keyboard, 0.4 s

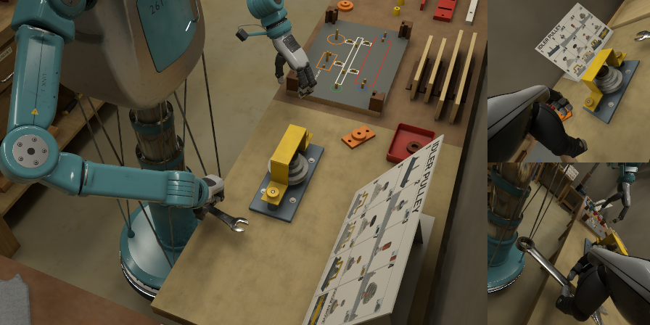R -119 998 748, 0 100 -1, 55 1 84, 7, tips 18 31 107, 18 61 109, 7 45 64. L 88 886 1052, 0 100 0, -72 0 69, 60, tips 15 -10 124, 24 -84 125, 6 -84 125. Base. Camera 1899, -3 74 67, 100 4 0

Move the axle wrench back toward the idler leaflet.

R> d2 s4 x7
